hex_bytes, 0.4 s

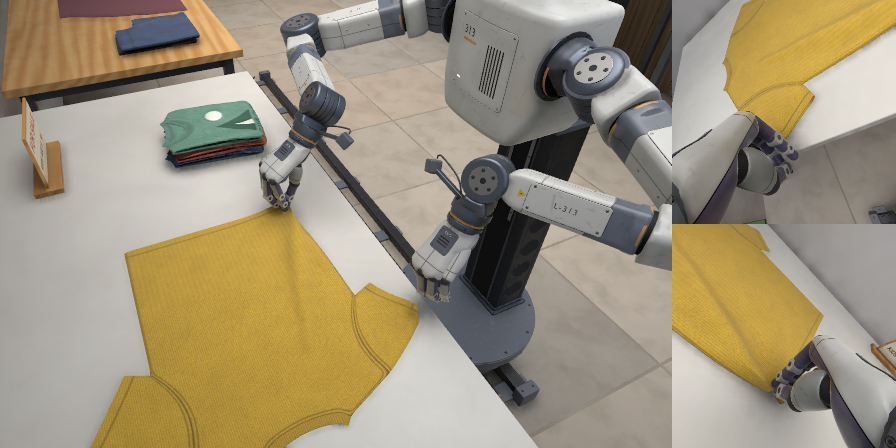R -108 653 786, -4 100 -3, -80 -5 -60, 0, tips 14 42 124, 22 49 125, 6 50 126, -12 47 122, -28 49 109. L 174 651 566, 16 98 12, 79 -20 58, 0, tips 11 -42 122, 26 -53 126, 2 -55 127, -12 -54 122, -28 -56 110. Base. Camera 685, 0 67 74, 100 0 0

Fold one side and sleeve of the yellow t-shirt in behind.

800800800800800800FFF80080080080080080080080080080080080080080080081B78C74989A7FB8539378088A08067DD7557EF80F76F7F17FF7547F980A7737EF800800800
